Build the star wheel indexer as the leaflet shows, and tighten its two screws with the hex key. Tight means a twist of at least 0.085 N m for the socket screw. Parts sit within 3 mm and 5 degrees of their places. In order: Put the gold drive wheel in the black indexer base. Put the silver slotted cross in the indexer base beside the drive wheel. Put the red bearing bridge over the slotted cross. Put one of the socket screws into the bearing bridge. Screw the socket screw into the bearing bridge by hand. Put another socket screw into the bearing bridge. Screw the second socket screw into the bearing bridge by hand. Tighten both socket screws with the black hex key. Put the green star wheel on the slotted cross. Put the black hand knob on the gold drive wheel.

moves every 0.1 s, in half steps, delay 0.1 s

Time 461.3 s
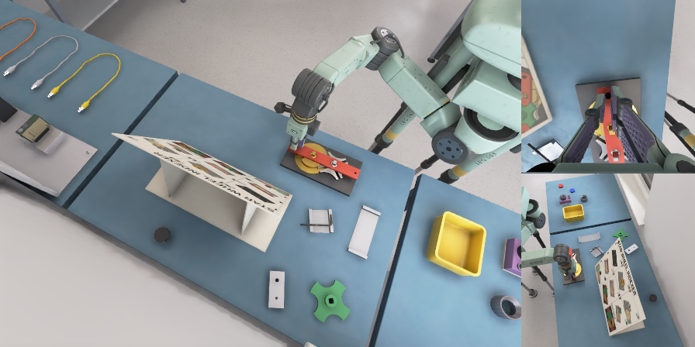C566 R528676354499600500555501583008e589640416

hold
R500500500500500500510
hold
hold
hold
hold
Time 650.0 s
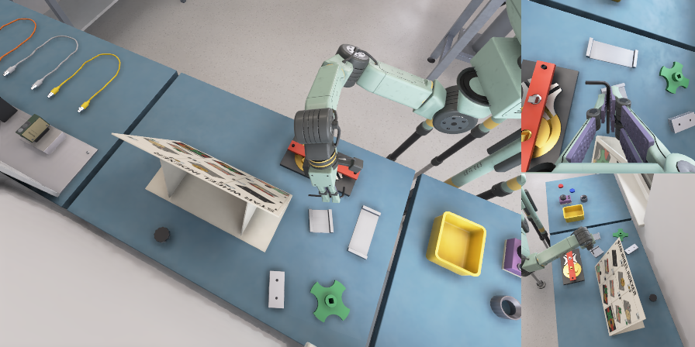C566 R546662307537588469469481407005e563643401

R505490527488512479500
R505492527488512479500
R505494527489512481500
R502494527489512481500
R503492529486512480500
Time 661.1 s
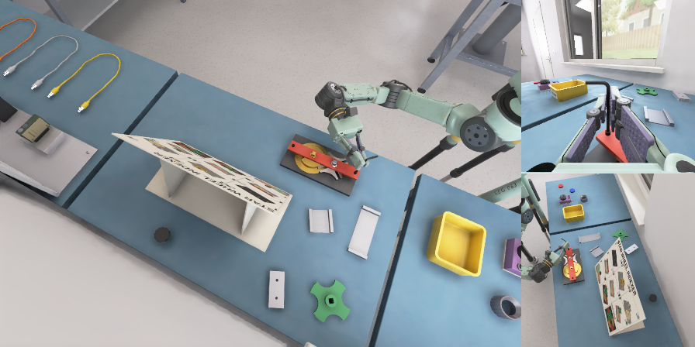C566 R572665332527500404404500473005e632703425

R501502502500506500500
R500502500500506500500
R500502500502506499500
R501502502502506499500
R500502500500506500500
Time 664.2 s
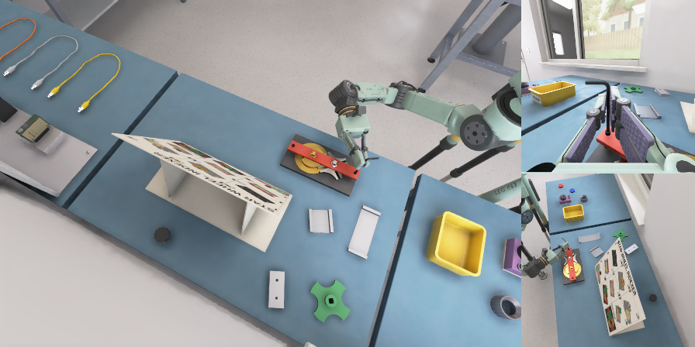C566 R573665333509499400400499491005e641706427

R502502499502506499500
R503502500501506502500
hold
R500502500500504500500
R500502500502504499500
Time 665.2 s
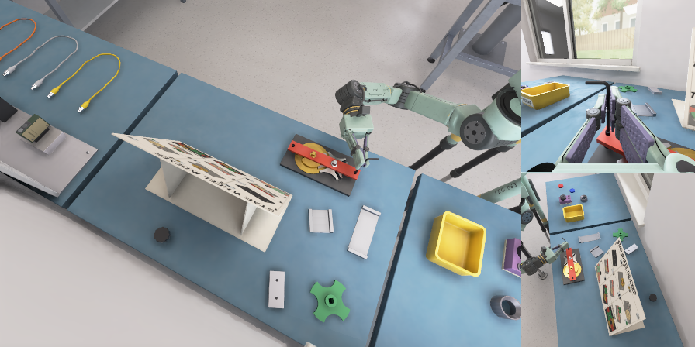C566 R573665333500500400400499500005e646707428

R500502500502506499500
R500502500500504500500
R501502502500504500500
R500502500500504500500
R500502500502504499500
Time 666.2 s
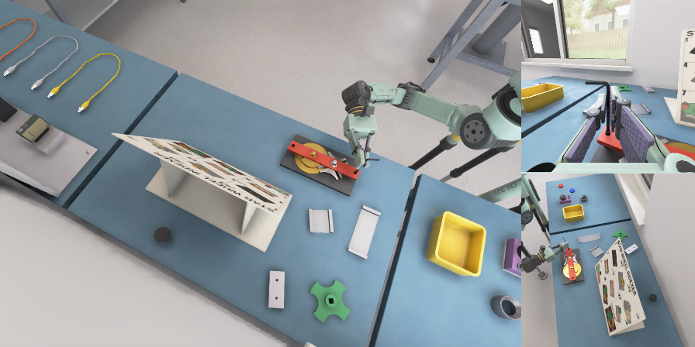C566 R573665333493500400400499507005e650708428

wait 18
R500502500502502499500
R500502500502504499500
hold
R500502500500502500500
R501502502500502500500
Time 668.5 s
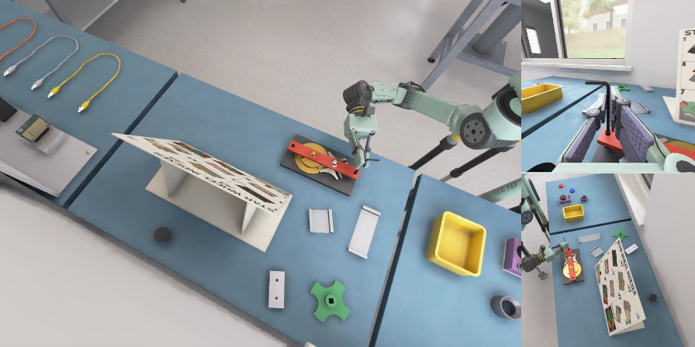C566 R573665332491500400400499509005e651708429

R503502500500504500500
hold
R500502500502502499500
R500502500502502499500
hold
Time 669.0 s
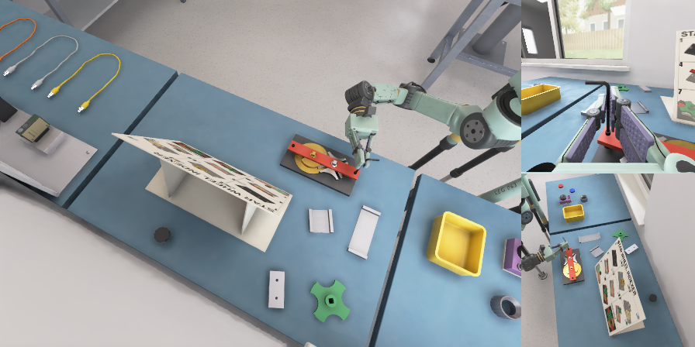C566 R573665333488500401401499512005e652708429

R501502502500502500500
R501502502500504500500
R500502500
R500502500502502499500
R500502500502502499500
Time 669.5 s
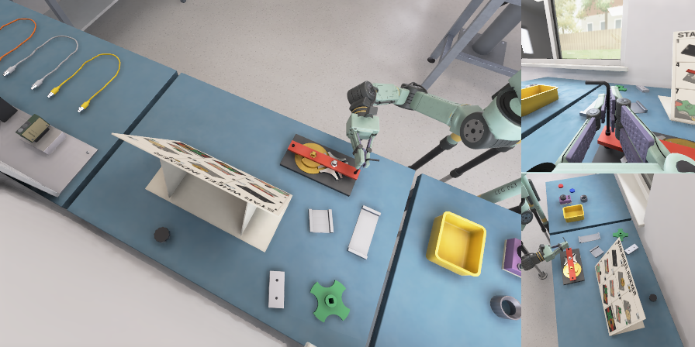C566 R573665333486499401401499514005e653709429

hold
R500502500502502499500
R502502499502504499500
hold
hold
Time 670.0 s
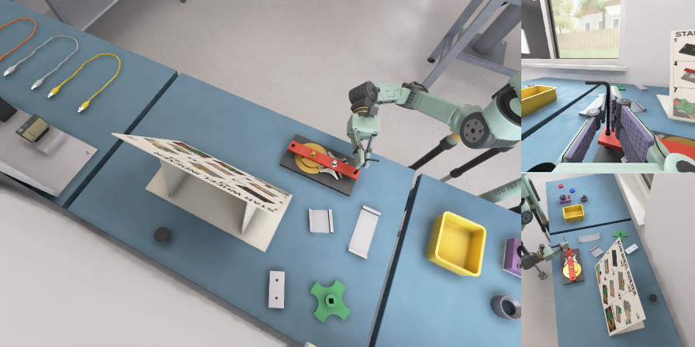C566 R573665332483500402402499517005e655709429

R501502502500500500500
hold
hold
R500502500
hold
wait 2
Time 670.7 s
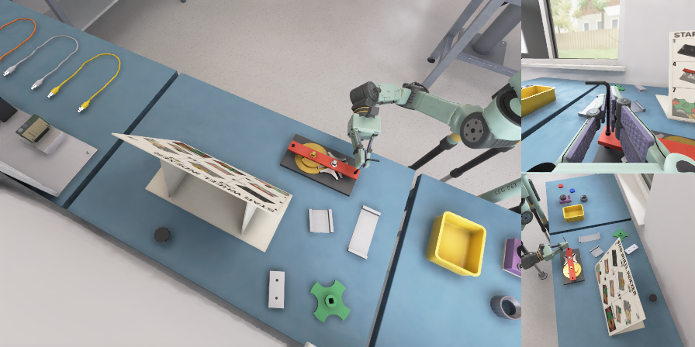C566 R573665333482500402402499518005e655709429

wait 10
R500502500502502499500
hold
R502504499500504500500
hold
R500502500502502499500
R500502500502502499500
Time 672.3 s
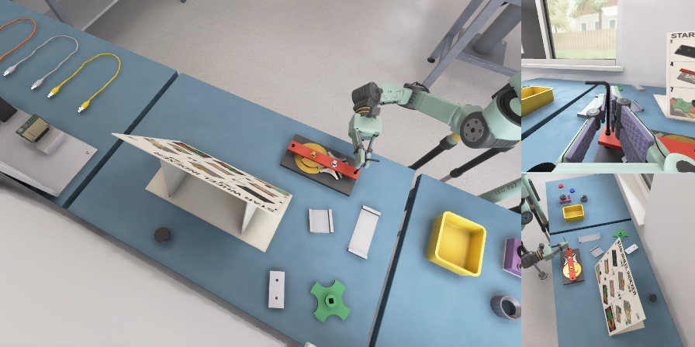C566 R573665333480499402402499520005e656709429

R500502500502504499500
R502502499500504500500
R502502499500504500500
hold
R500502500502502499500
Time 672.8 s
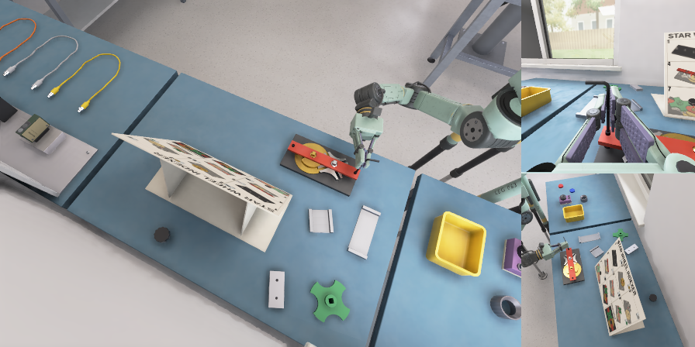C566 R573665333476500403403499524005e658709430

R502502499502504499500
R503502500500504500500
R503502500500504500500
hold
R502502499502502499500
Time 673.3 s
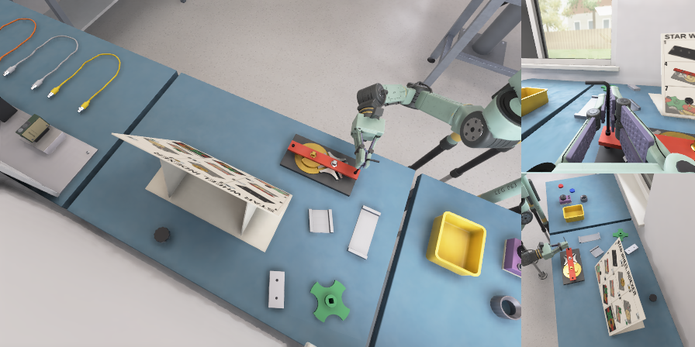C566 R573665332473499404404499527005e660709430

R500502500502502499500
R502502499502504499500
hold
R503502500500504500500
hold
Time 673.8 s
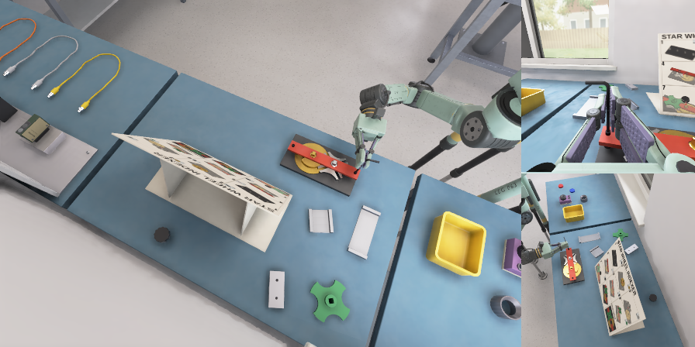C566 R573665332470500405405499530005e662709430

R503502500502502499500
R502502499502502499500
R502502499500504497500
R500502500500504497500
hold
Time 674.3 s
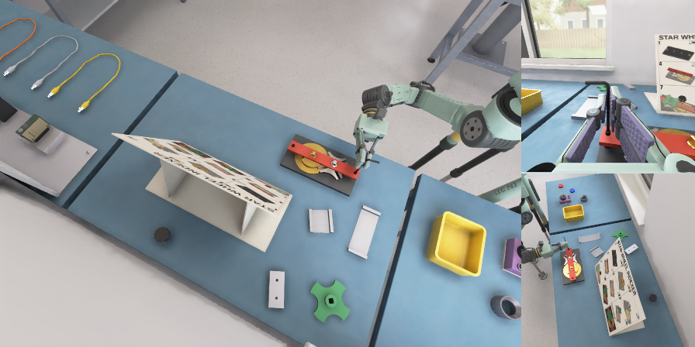C566 R574665332467500406406499533005e663708431

R501502502500502500500
R501502502500504500500
R503502500502504499500
R502502499502504499500
hold
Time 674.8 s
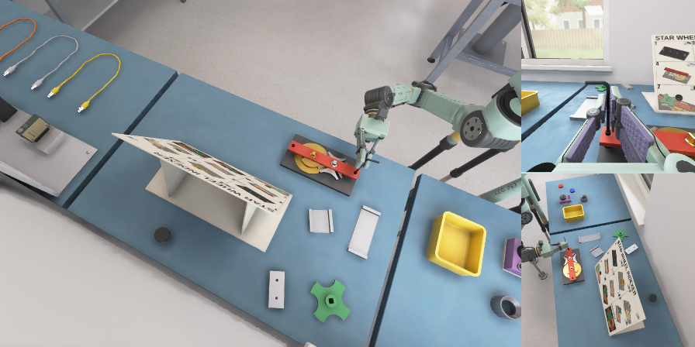C566 R574665332464500407407499536005e665708431

R501500502502502499500
hold
hold
hold
hold
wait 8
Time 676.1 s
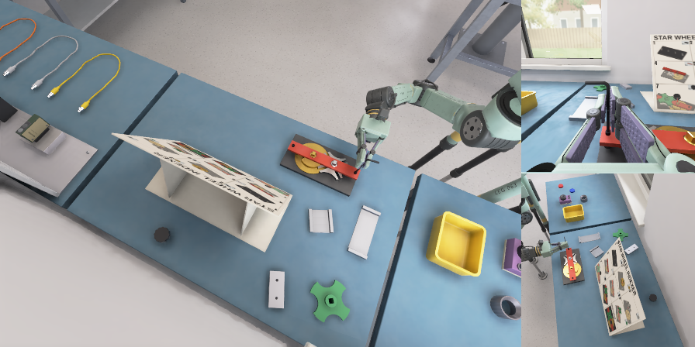C566 R574665332463500407407499537005e665707432

hold
hold
hold
hold
hold
hold
R501502502
hold
R501504502
R500504500
R500500500500500500500
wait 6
R501500502502500499500
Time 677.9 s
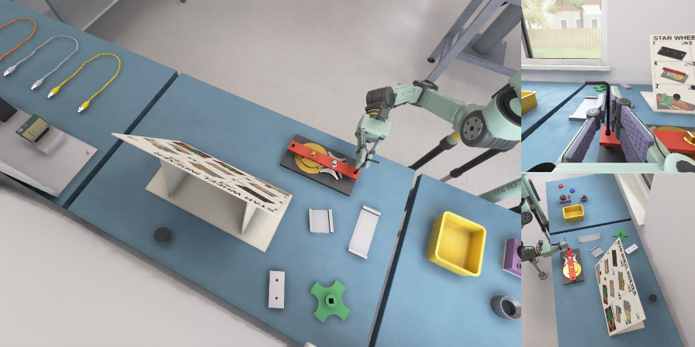C566 R574665332462499407407499538005e665707431

hold
hold
hold
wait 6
R500502503
R498502501500502500500
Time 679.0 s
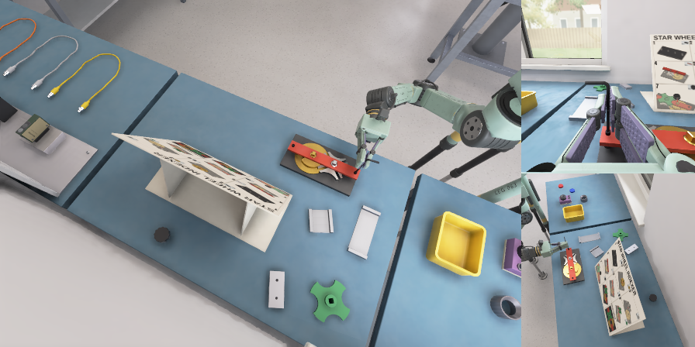C566 R574665332462500407407499538005e665707431

R500502500500504500500
R500502500502504499500
R500502500502504499500
R500504500
R500504500500504500500
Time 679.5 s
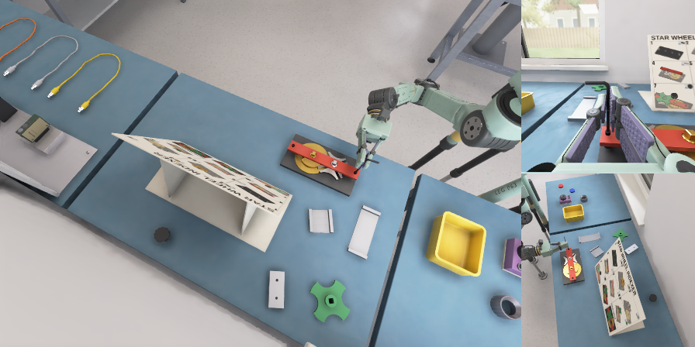C566 R574665332459500409409499541005e667706432

hold
R500504500502504499500
hold
R499504498502504499500
hold
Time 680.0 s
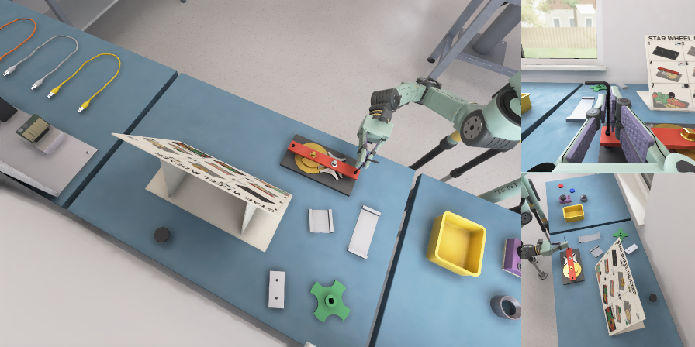C566 R574665332456500410410499544005e668705433

R500504500500504500500
hold
R500504500500504500500
hold
R500504500502502499500
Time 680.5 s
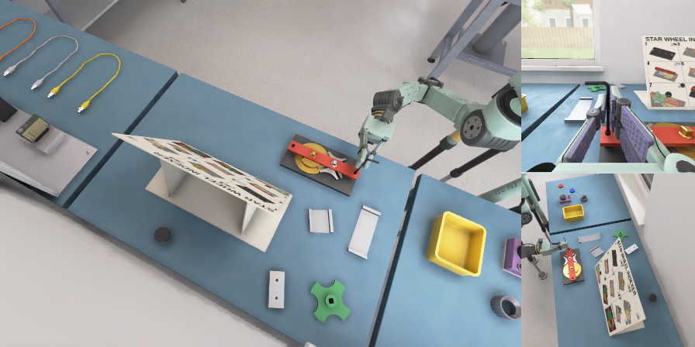C566 R574665332454499411411499546005e670705433

R502504499502504499500
hold
R500504500502502499500
R500502500502502499500
R500502500502504499500
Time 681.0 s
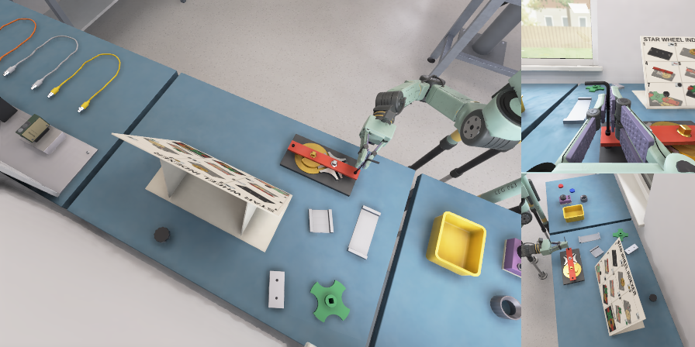C566 R574665332451500413413499549005e671703434

hold
R500504500500504500500
hold
R500504500502504499500
R500504500500504497500
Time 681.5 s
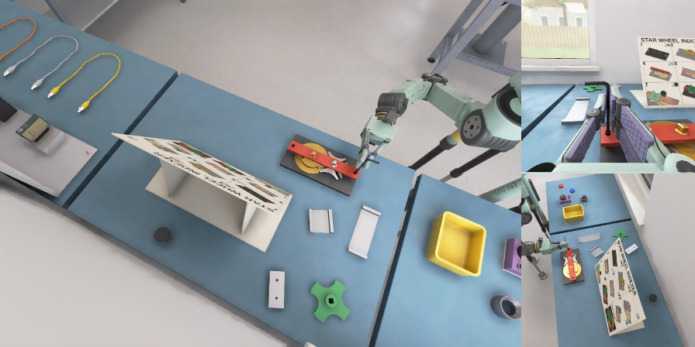C566 R574665332448499414414499552005e672701435

hold
hold
R502504499502500499500
hold
hold
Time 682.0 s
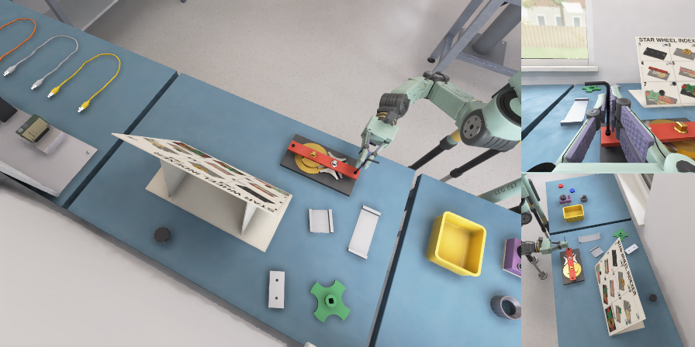C566 R574665332447499415415499553005e673700436

hold
hold
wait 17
R500500500
R500498500
R500494500
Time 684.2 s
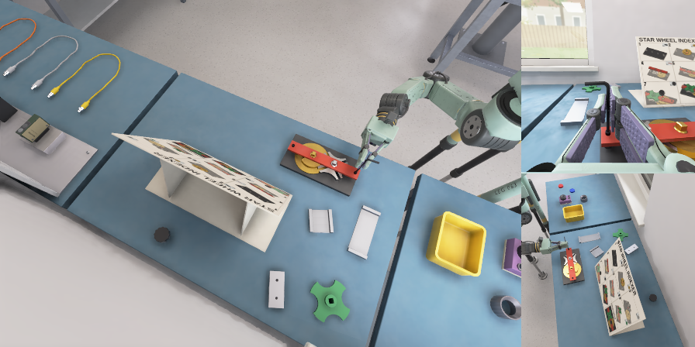C566 R574665332447500415415500553005e672699436

R501490502
R500490500500490500500
R498492501502478499500
R496494501500472500500
R497496500500472500500
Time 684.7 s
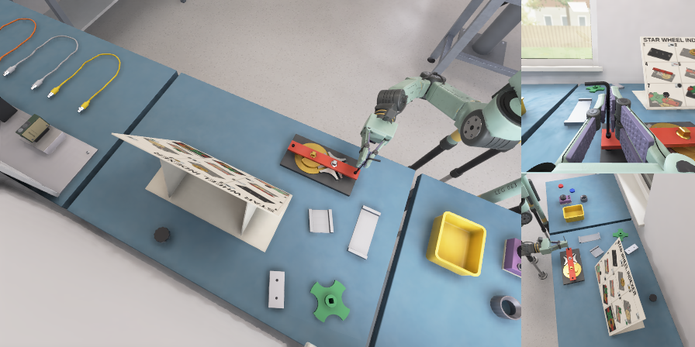C566 R574663333456501410410500544005e666704434

R497498500500472500500
R497500500500470500500
R497500500500470500500
R497500500500472500500
R499500498500472500500
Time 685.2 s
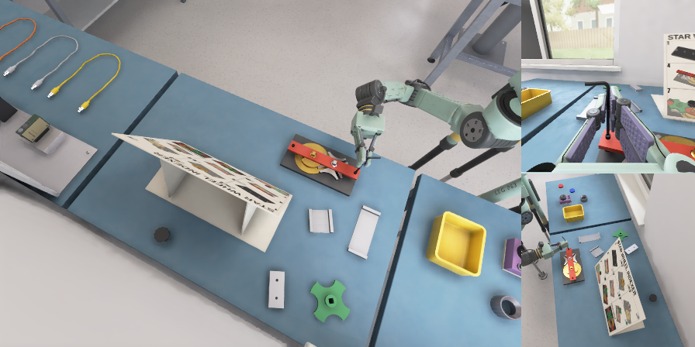C566 R573663332482501402402500518005e652707430

R499500498499472498500
R499500498499472498500
R499498498500470500500
R499498498500470500500
R499500498500472500500
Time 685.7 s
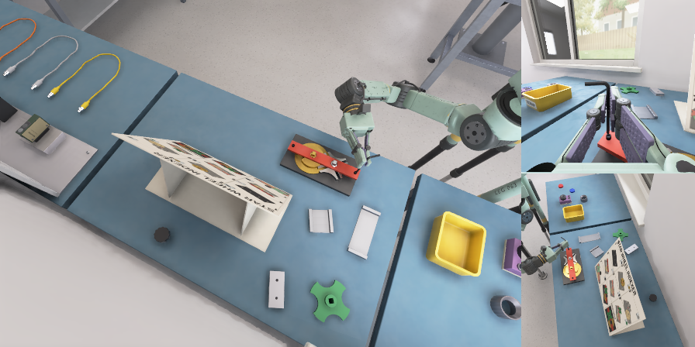C566 R573663332512501401401500488005e638704427

R497500500500472500500
R499502498500472500500
R499502498500472500500
R499502498500472500500
R499502498500472500500
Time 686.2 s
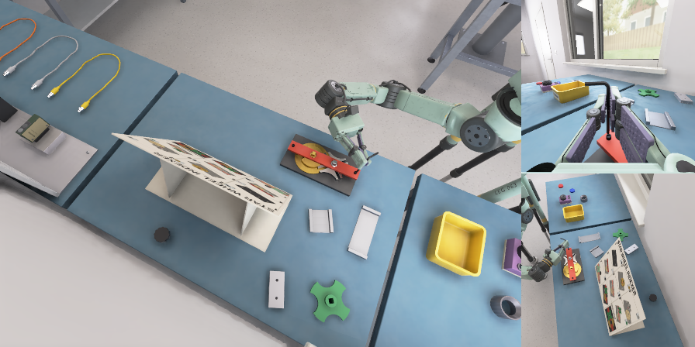C566 R572663332534501406406500466005e625700423

R497502497500472500500
R497502497500474500500
R499502498500478500500e462480482
R499502498500482500500
R499502498500488500500
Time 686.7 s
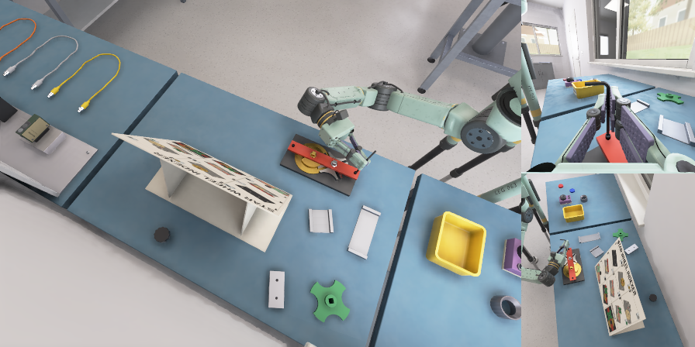C566 R572664332557500418418500443005e614695417

R500500500500494500500
R500500500500498500500
hold
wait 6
R498502501
hold
